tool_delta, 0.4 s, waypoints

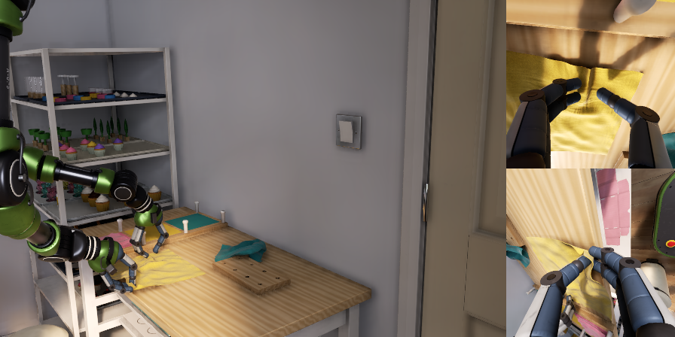R -348 578 1246, 39 86 35, -76 51 -40, 0, tips 0 -6 147, 12 6 147, -12 5 148. L -335 577 1475, -1 100 -1, 78 1 63, 21, tips 0 17 140, 12 -21 143, -12 -21 144. Base. Camera 1383, -1 21 98, 100 3 0

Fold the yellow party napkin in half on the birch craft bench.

R500500500t500513494i500493497m500488495 L500501503500500500539t500522505i500483503m500483503 B500500500
